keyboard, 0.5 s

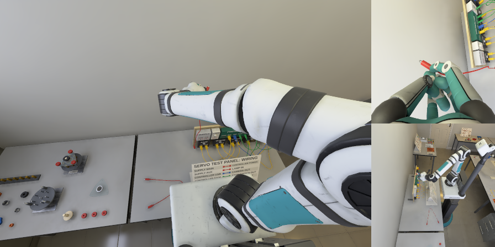R 81 441 492, 50 50 71, -71 71 0, 17, tips 0 32 87, 5 -5 143, -7 -8 126, -6 3 143, 18 4 103. Base. Camera 1874, 0 80 60, 100 0 0

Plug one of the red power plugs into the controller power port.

> a87 f37 w9 k3 q10 j1 z8
